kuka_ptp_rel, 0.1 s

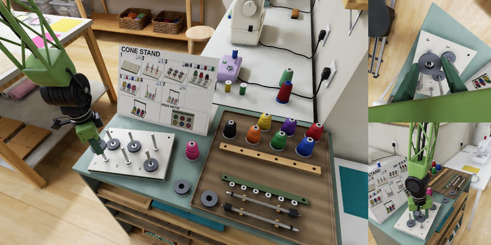R joints -19 49 122 0 10 -121, 694 224 107, 0 0 -100, 64 77 0, 50. Torso joints 855. Camera 435 -260 683, 60 34 -73, 44 -90 -6

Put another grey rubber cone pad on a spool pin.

PTP_REL {A1 0.04, A2 1.33, A3 -0.27, A4 0.11, A5 -1.03, A6 -0.16}
GRIP(39.8)
